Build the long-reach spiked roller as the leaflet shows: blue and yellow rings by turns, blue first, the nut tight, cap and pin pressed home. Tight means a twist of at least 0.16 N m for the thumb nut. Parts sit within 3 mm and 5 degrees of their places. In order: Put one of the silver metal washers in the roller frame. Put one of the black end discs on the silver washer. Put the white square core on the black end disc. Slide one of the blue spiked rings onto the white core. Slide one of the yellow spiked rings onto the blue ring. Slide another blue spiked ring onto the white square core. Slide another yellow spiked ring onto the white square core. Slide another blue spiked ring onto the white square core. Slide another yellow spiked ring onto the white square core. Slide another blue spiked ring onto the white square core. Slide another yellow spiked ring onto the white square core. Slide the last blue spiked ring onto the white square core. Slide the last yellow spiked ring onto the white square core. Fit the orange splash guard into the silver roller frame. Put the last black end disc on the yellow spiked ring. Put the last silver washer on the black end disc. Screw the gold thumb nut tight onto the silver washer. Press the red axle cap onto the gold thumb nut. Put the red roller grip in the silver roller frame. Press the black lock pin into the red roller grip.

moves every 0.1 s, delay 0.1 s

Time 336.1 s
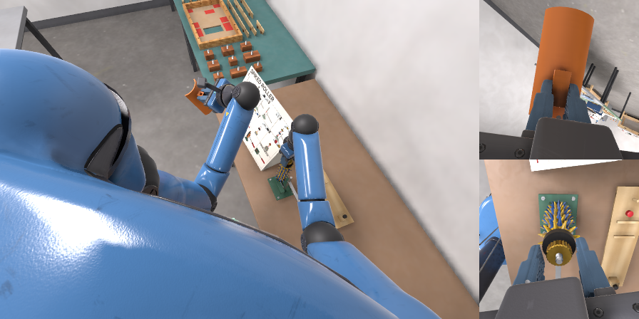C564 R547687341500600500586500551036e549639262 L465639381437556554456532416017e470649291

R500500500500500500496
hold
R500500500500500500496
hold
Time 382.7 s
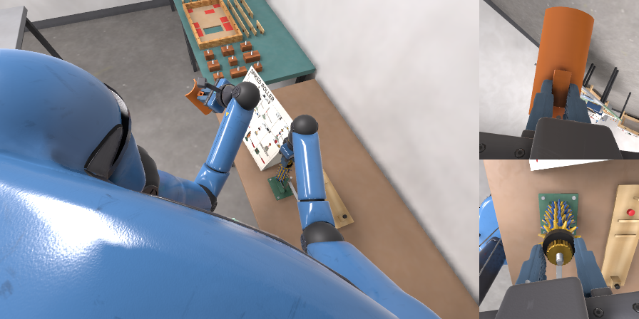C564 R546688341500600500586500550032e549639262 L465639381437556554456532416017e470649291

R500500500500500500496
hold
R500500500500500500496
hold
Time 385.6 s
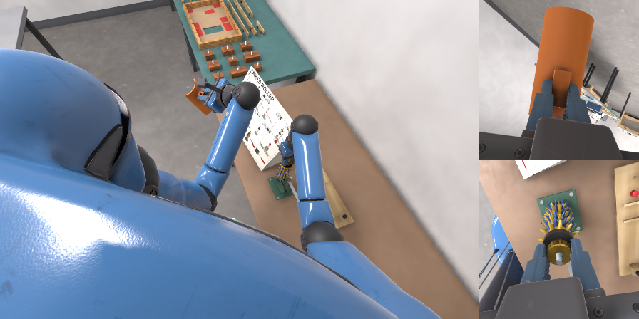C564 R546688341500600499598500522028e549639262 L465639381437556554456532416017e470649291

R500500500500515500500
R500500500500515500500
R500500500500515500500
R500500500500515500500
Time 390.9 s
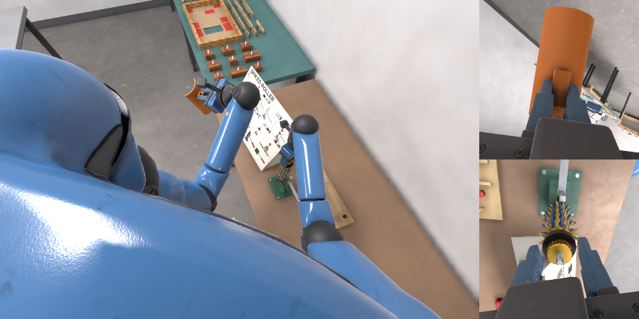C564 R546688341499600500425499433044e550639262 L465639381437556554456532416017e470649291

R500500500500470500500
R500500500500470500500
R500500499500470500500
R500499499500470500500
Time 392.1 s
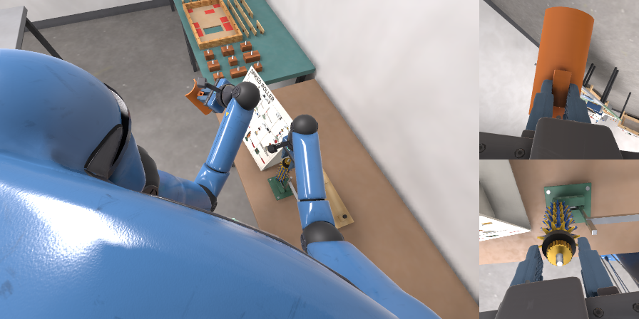C564 R546688341500600499553499415044e549639262 L465639381437556554456532416017e470649291

R500500500500471500500
R500500500500471500500
R500500499500470500500
R500500499500470500500
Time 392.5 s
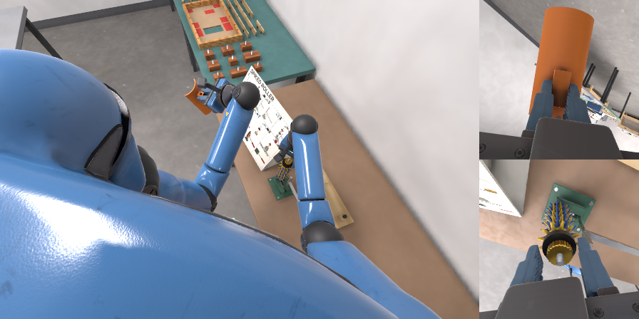C564 R546688341500600500585500448044e549639262 L465639381437556554456532416017e470649291

R500500499500470500500
R500499500500470500500
R500499500500470500500
R500500500500470500500
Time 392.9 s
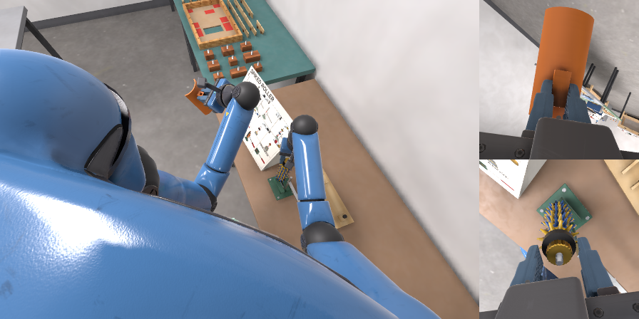C564 R546688341500600500600500492044e549639262 L465639381437556554456532416017e470649291

R500500500500470500500
R500500500500470500500
R500499500500470500500
R500499500500473500500
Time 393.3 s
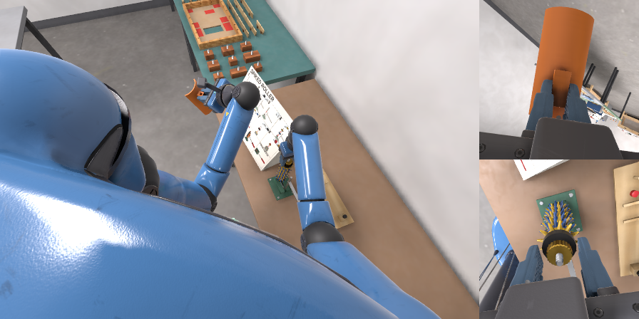C564 R546688341500600500593500538044e549639262 L465639381437556554456532416017e470649291

R500499500500485500500
R500500500
hold
R500500500500500500500
hold
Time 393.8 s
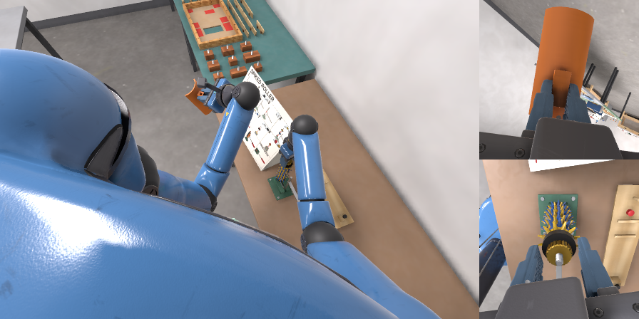C564 R546688341500600500587500550044e549639262 L465639381437556554456532416017e470649291

hold
hold
R500499499500500500496
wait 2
R500500500500500500496
hold
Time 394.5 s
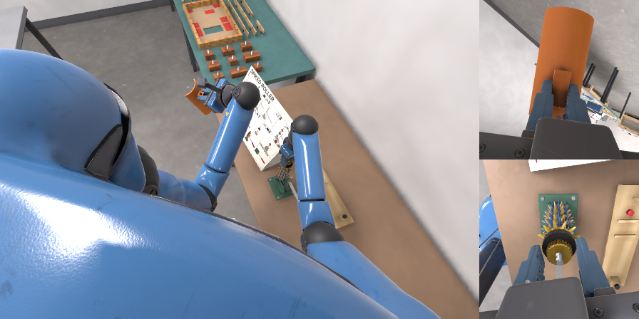C564 R547688341500600500587500550036e549639262 L465639381437556554456532416017e470649291

R500500500500500500496
hold
R499500500500500500496
hold
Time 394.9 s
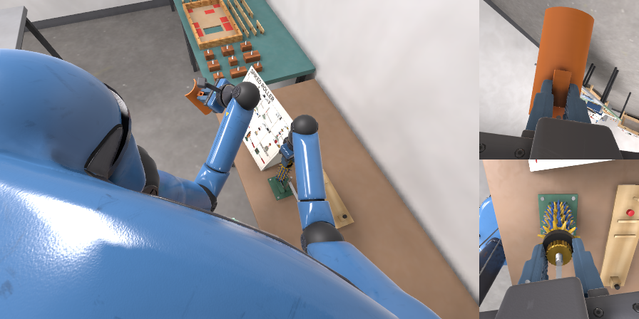C564 R546688341500600500587500550028e549639262 L465639381437556554456532416017e470649291

R500499500500500500496
hold
hold
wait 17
R500499500500504500500
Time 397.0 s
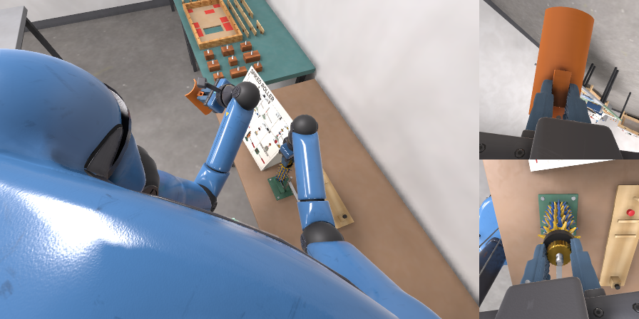C564 R546688341500600500587500550028e549639262 L465639381437556554456532416017e470649291

R500499500500518500500
R500499500500532500500
R500499500500538500500
R500499500500539500500
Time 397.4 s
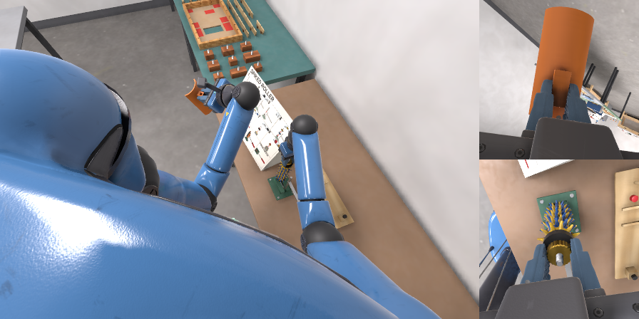C564 R546688341500600500598500518028e549639262 L465639381437556554456532416017e470649291

R500499500500539500500
R500499500500538500500
R500499500500538500500
R500499500500539500500
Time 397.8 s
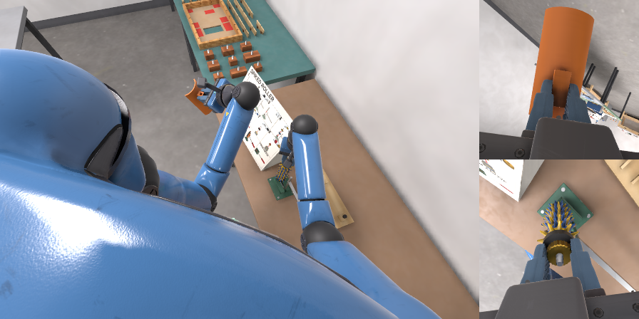C564 R546688341500600499592500460028e549639262 L465639381437556554456532416017e470649291

R500499500500539500500
R500499500500539500500
R500499499500539500500
R500499499500538500500
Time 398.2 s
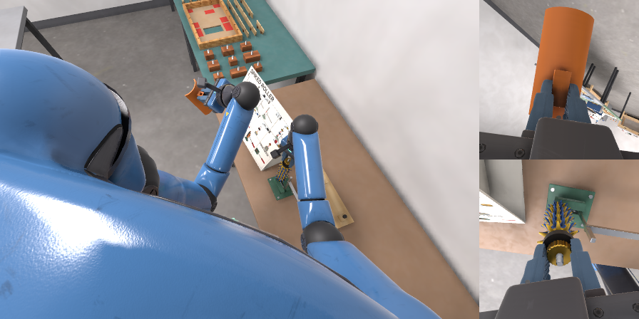C564 R546688341500600499553500415028e549639262 L465639381437556554456532416017e470649291

R500499499500538500500
R500499500500539500500
R500499500500539500500
R500499500500539500500
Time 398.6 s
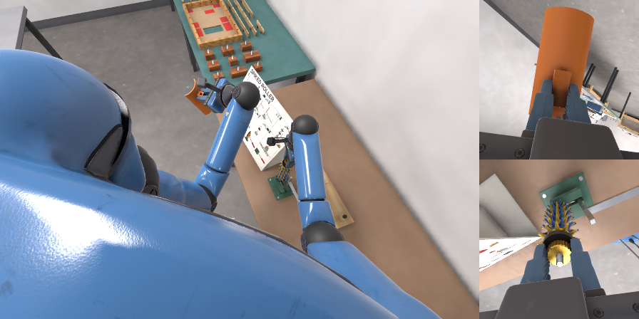C564 R546688341500600500496500400028e550639262 L465639381437556554456532416017e470649291

R500499499500539500500
R500499499500536500500
R500500500500495500500
hold
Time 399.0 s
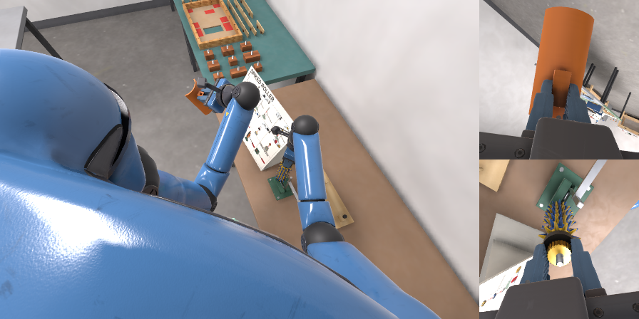C564 R546688341499600500450500413029e550639262 L465639381437556554456532416017e470649290

hold
hold
hold
R500500500500500500516
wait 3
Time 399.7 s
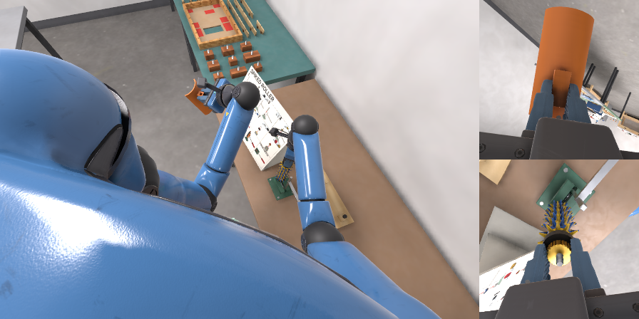C564 R546688341499600500464500407028e550639262 L465639381437556554456532416017e470649291

hold
hold
hold
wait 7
R500499500500494500500
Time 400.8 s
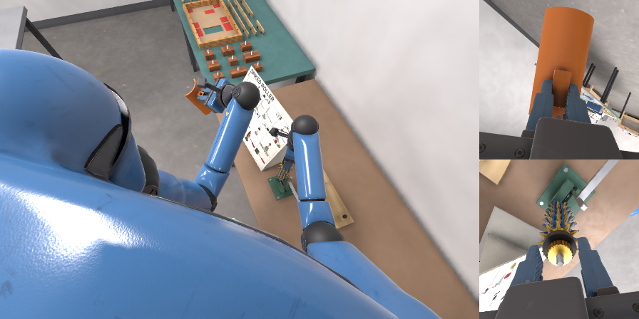C564 R546688341499600500464500407044e550639262 L465639381437556554456532416017e470649291

R500499500500482500500
R500500499500473500500
R500500499500470500500
R500500500500470500500
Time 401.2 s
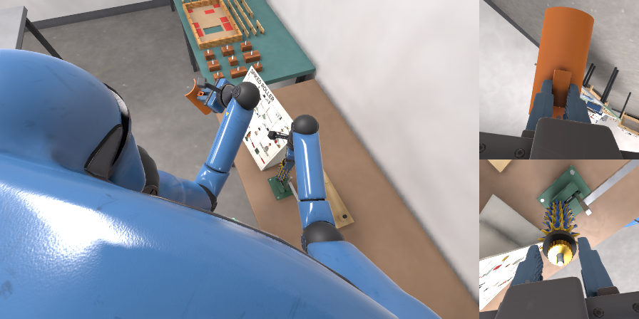C564 R546688341499600500493500400044e550639262 L465639381437556554456532416017e470649291

R500499500500470500500
R500500500500470500500
R500500500500470500500
R500500500500470500500
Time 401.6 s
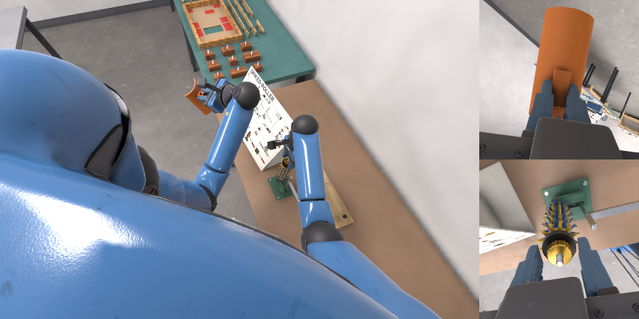C564 R546688341500600500539500408044e550639262 L465639381437556554456532416017e470649291

R500499499500476500500
R500499499500489500500
hold
R499500500500500500500
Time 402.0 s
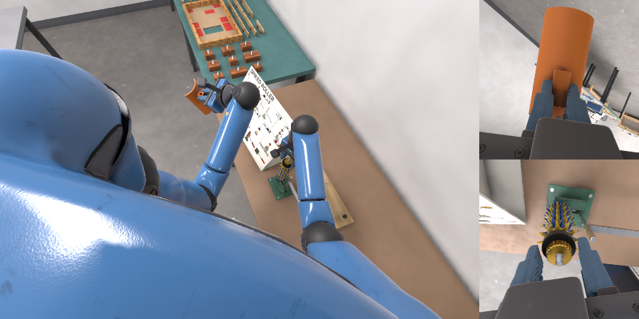C564 R546688341500600500563500422044e550639262 L465639381437556554456532416017e470649291

hold
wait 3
R500500499500500500496
hold
hold
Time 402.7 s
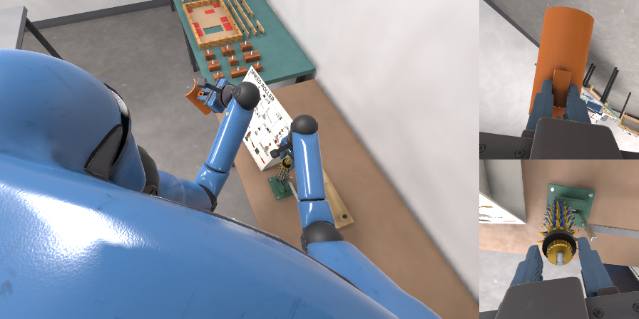C564 R546688341500600499563500422044e549639262 L465639381437556554456532416017e470649291

R500499500500500500496
R500499500500500500496
R500500500500500500496
R500500500500500500496
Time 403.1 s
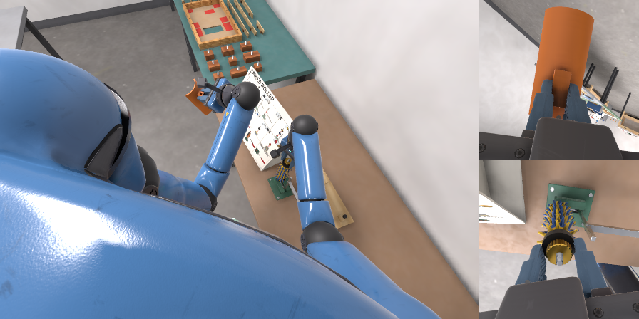C564 R546688341500600499563500422034e549639262 L465639381437556554456532416017e470649291

R500499500500500500496
R500499500500500500496
R500500500500500500496
hold
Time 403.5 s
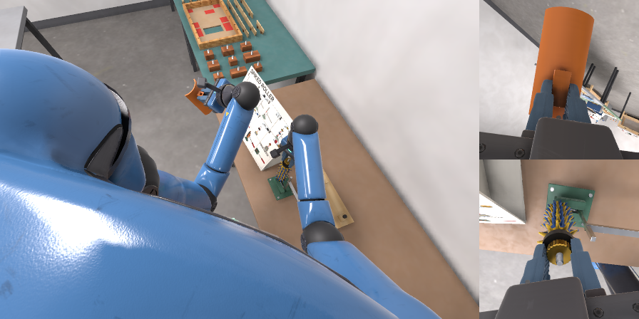C564 R546688341500600499563500422028e549639262 L465639381437556554456532416017e470649291

hold
R500500500500500500496
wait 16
R500500500500502500500
R500500500500506500500
R500500500500510500500
R500500500500510500500
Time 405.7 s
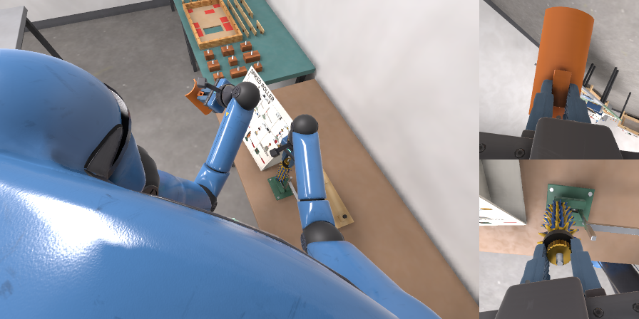C564 R546688341500600499557500418029e549639262 L465639381437556554456532416017e470649291

R500500500500497500500
hold
hold
hold
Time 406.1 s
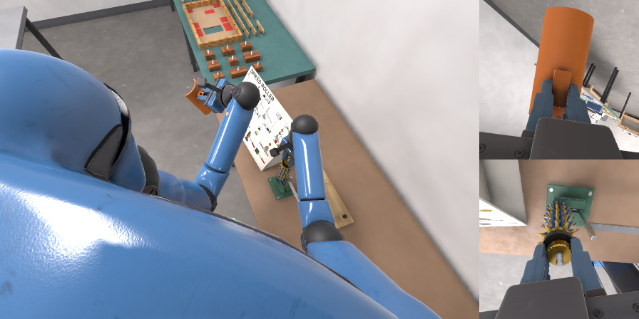C564 R546688341500600499559500419028e550639262 L465639381437556554456532416017e470649291

hold
R500500500500499500515
hold
R500500500500500500500
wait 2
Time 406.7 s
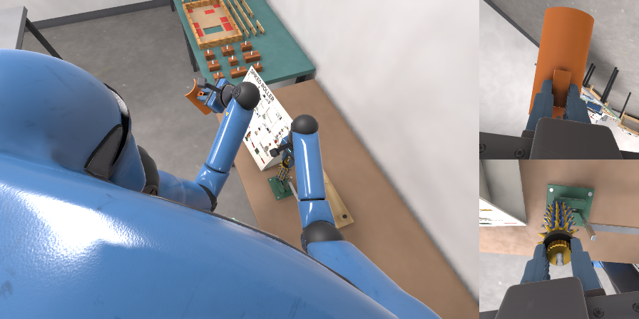C564 R546688341500600499559500419034e550639262 L465639381437556554456532416017e470649291

hold
hold
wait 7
R500488499500498500500
R500478499501496500503
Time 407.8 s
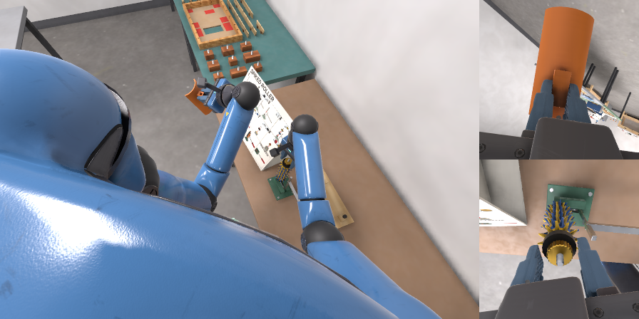C564 R546687341500600499559499420043e550639262 L465639381437556554456532416017e470649291

R504477501501494500500
R509482502500491500497
R513490503500488500500
R516498502500486499495
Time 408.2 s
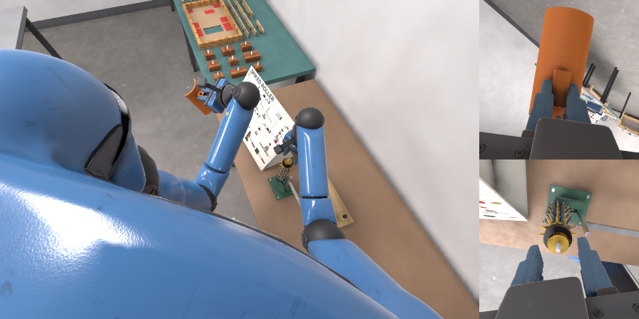C564 R549678342500600500568500427046e551638264 L465639381437556554456532416017e470649291

R518501503501485499494
R518501503501485500500
R517501503500486500500
R517502503500486499497
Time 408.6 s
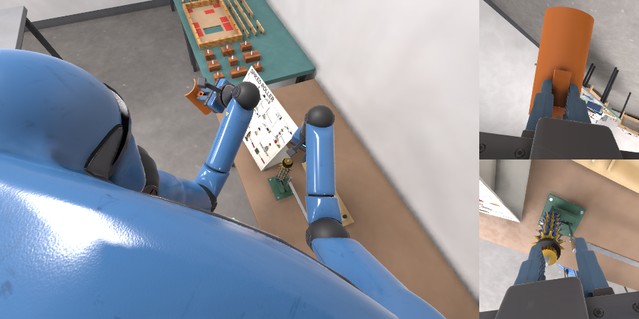C564 R557679343500600501583501445040e554637265 L465639381437556554456532416017e470649290

R519507503500486499500
R520512504500486500494
R521514504500485500500
R521515505500485500500
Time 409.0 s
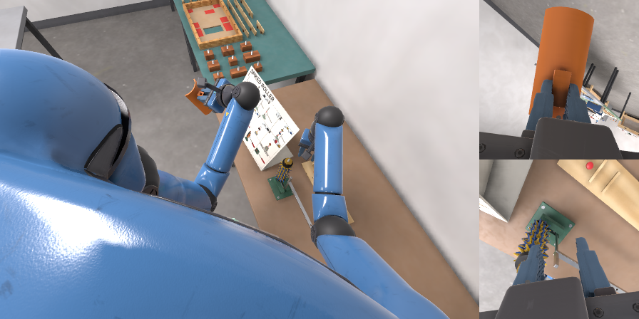C564 R566683345500600501593500464040e557636266 L465639381437556554456532416017e470649291

R521516505500486500500
R521516505500486500497
R522516504500485500500
R521515505500485500500
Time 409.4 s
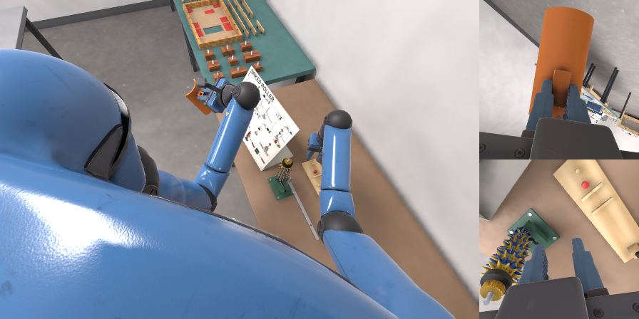C564 R575690347500600500599500487032e561634269 L465639381437556554456532416017e470649291

R521515505500486500500
R520516504500486499500
R519517504500486499500
R518517505500486500503
